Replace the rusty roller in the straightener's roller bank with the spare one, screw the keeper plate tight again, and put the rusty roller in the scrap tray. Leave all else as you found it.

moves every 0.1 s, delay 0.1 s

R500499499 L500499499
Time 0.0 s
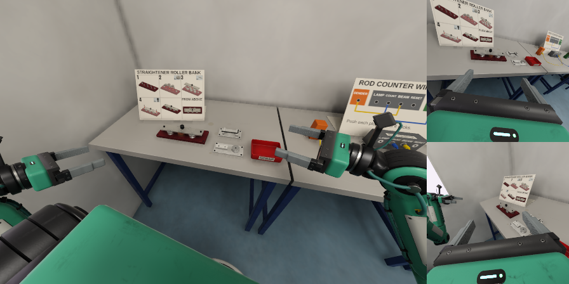C543 R548565322421514560561501579110e632623238 L409582322557533576582486445110e400650254

R500496499 L500496499
R500489499e500491501 L500489499e499491501
R500481499e500482500 L500481499e500482500
R500476498e500477500 L500476498e500477500
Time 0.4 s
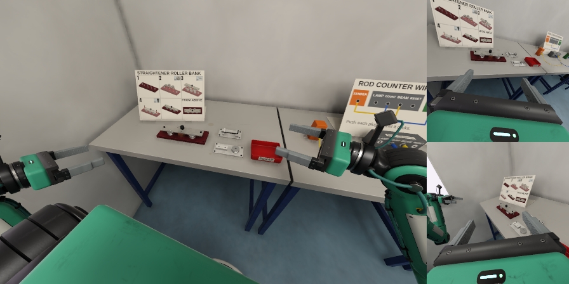C543 R548564322421514560561501579110e632622238 L409581322557533576582486445110e399649254

R500477498e500478500 L500477498e499478501
R500480499e500480499 L500480499e502480500
R500488499e499486497 L500487499e505486498
L500495499
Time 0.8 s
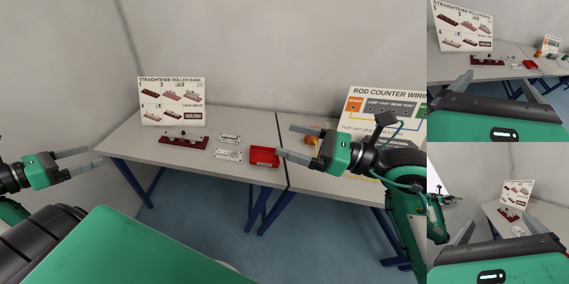C543 R548565322421514560561501579110e632622238 L409582322557533576582486445110e400649254

hold
hold
hold
hold
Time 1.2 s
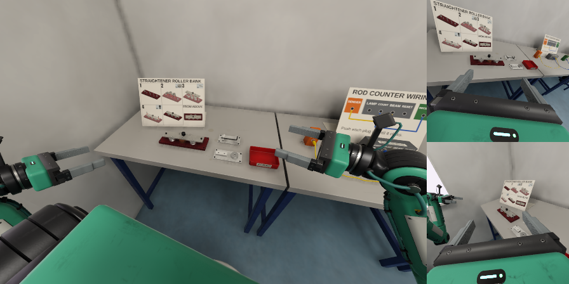C543 R548565322421514560561501579110e632623238 L409582322557533576582486445110e400650254

B501500504
B504500515
B507500530
B511500546
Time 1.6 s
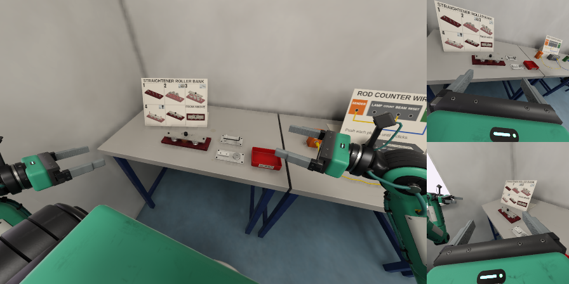C543 R548565322421514560561501579110e632623238 L409582323557533576582486445110e400650254

B513500558
B515500566
B516500569
B517500570
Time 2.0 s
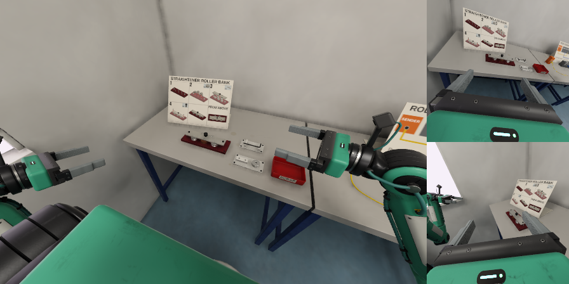C543 R548565322421514560561501579110e632623238 L409582322557533576582486445110e400650254

B516500566
B513500557
B510500545
B507500530
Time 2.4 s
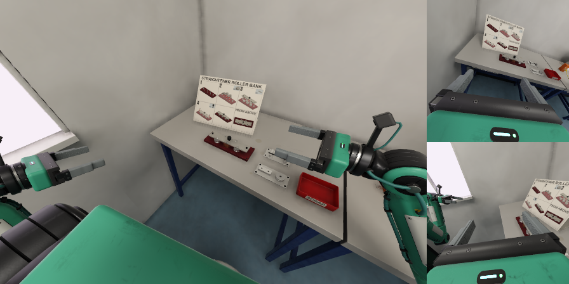C543 R548565322421514560561501580110e632623235 L409582322557533576582486445110e400650254

B503500513
hold
hold
hold
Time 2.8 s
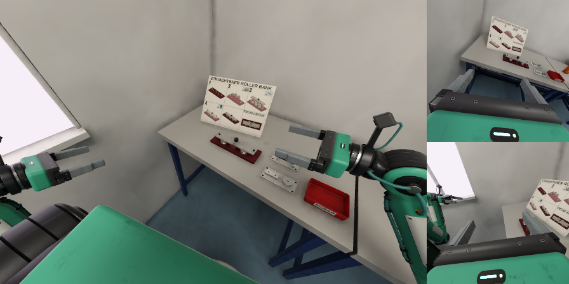C543 R548565322421514560561501579110e632623238 L409582322557533576582486445110e400650254

hold
R500504504493502501460 L504502507502503506460e491495494
R500509510484504503460 L508505517503506514460e481490491
R500516519471507505460 L514509530505510523460e473485505
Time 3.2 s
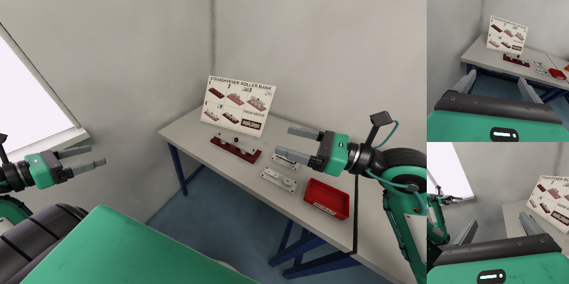C543 R548567324423519560563511577076e632621240 L411583326557536574581495441076e396647252

R500522526461510506460 L519512542508514531460e469482521
R500526530456514506460 L522514549509517536460
R500526530455518506480 L523514550509520538478
R501526529456522505500 L525513546509522537500
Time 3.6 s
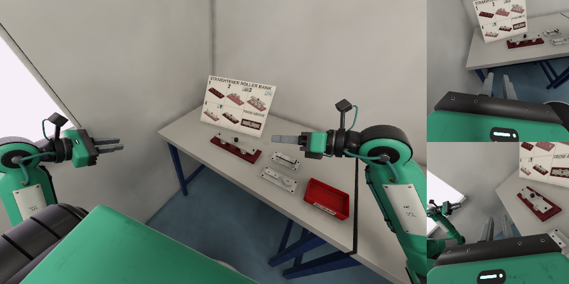C543 R548579338433552552573560534018e631613254 L421590349550558564549542424018e381637263

R502525528458525503500 L529513541508524535500
R502525528460528502500 L538513535506527534500
R503524528463530501500 L543513530505528532500e469443553
R503521524469528499500 L540511523504526527500e479445551
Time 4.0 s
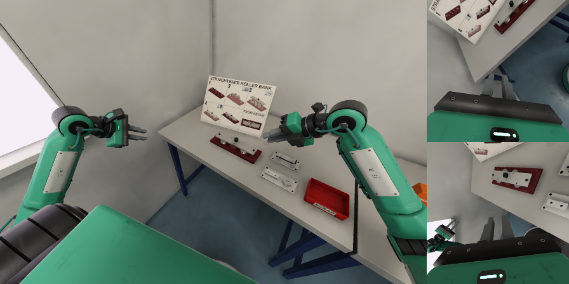C543 R549589349448575541572564473018e625604270 L436595363542574553499559419018e365615282

R503517519475525498500 L535508518503523522500e484443546
R502515515479523498500 L532507516503521519500e488439542
R502513512484521498500e484494517 L526506513502519516500
R502512509487518497500e486496514 L521504511501516513500e503462532
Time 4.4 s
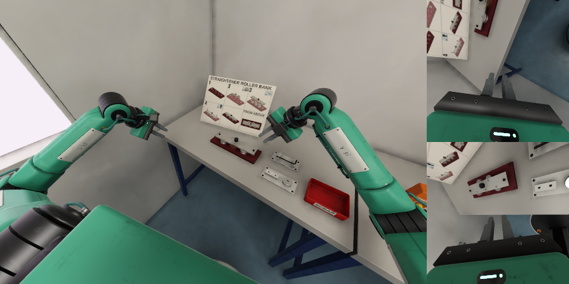C543 R550597357464589529554545429018e618599279 L450599371533584543453554430018e360591300

R502512508489516497500 L519504510500514511500e514487532
R501511508489516497500e494488511 L519503511500514510500
R502515510488519496500e495482513 L524505513500518512500
R503522514484528493500e492474517 L533508518499525516500
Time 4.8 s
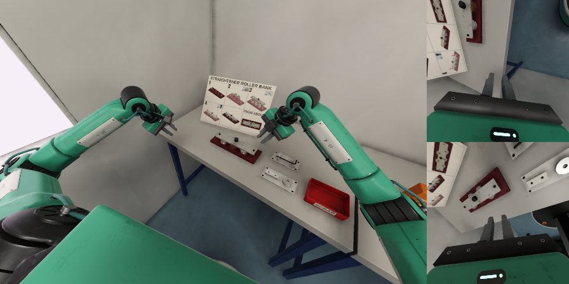C543 R550602361474594521538530412018e615594285 L458601376528589536433545441018e370592314

R503528517481536491500e486467522 L541510523498531519500
R504530520482539489500e477472524 L544513525497535519500
R504530521485534489500e469485523 L544516525496537518500e553490543
R501527519491523492500 L543518526495538517500e548476540
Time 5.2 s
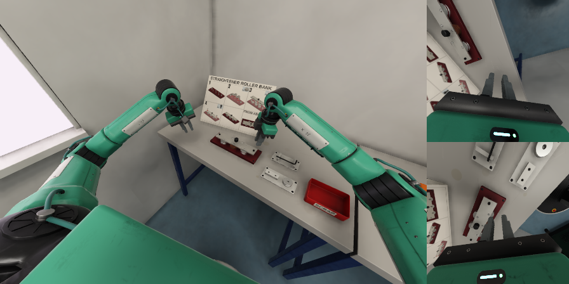C543 R552615369496600503489503401018e606584293 L477608386517597519404520483018e394594334

R500522515496513495500 L543517527494538515500e551473537
R501513509499505498500 L544518527492537513500e557476533
R501505503 L543518528492532510500e559476528
L542517528495522507500e558481521
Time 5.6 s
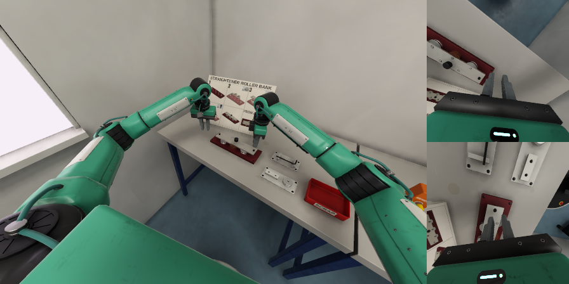C543 R552622374500600499477499403018e599584296 L495616398503600502406502535018e417583348

L538515525498513503500e552489514
L529511519e539497507
L518507512
L508503505
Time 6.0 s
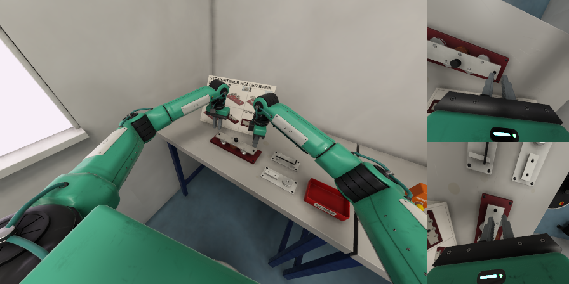C543 R551622374500600500478500403018e599584296 L509622407500600500411500545018e433580352

L502501500501500500500
hold
hold
hold
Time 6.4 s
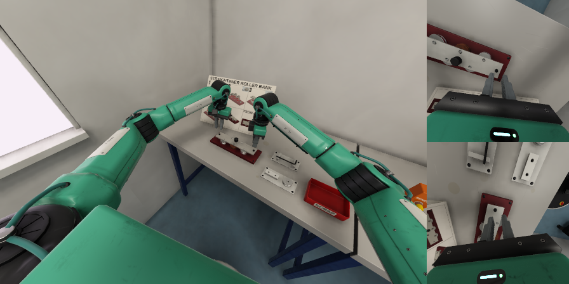C543 R551622374500600500478500403018e599584296 L509622407500600500411500546018e434580352

hold
hold
R500498498 L500498498
hold
L500498498
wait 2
R502503499500507500500 L501504499500505500500
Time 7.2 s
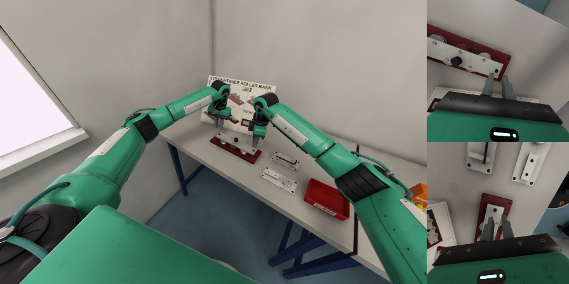C543 R551622374500600500478500403018e599584296 L509622407500600500411500546018e434580352

R502508500500516500500 L502509500500510500500
R503516501500527501500 L503517500500517500500
R504521502500533501500 L504521501500520500500
R504521501500528500500 L503521500500516500500
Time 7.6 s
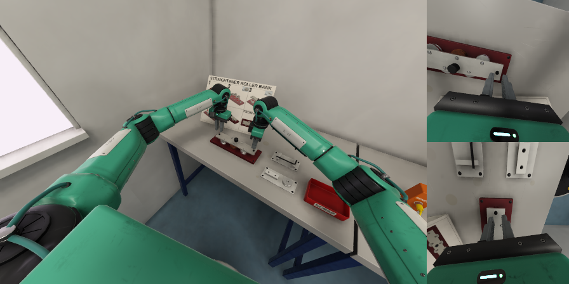C543 R553628375500600500445499417018e599588295 L510628408500600500423500564018e435582352

R502517500500517500500 L502516499500509500500
R501510499500508500500 L501509499
R500506499 L500503499
hold
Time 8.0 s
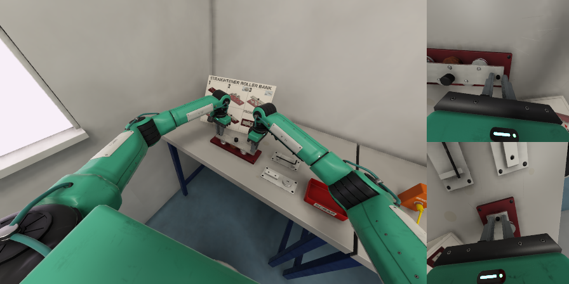C543 R553634376500600499432499427018e598592295 L510634408500600500429500570018e435584351

R501500498
hold
hold
R500499499500500500482 L501499499500501500482
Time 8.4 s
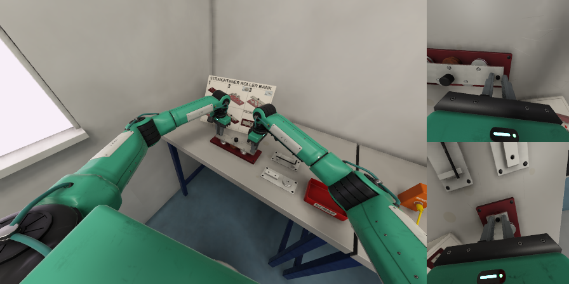C543 R553634375500600499432499427018e598592295 L510634408500600500429500570018e435584351

hold
hold
hold
R500499499501498500500 L501499498501498500500
R500499499501490500500 L501499498501489500500
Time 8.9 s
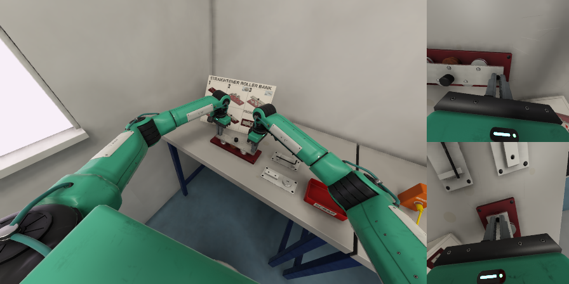C543 R553634376500600499432499426009e598592295 L510634408500600500429500570008e435584351

R500499499500478500500 L501499498500478500500
R500499498500463500500 L501499498500463500500
R500499498501450500500 L501498498500450499500
R500499498501444500500 L501498498500444499500e507510498
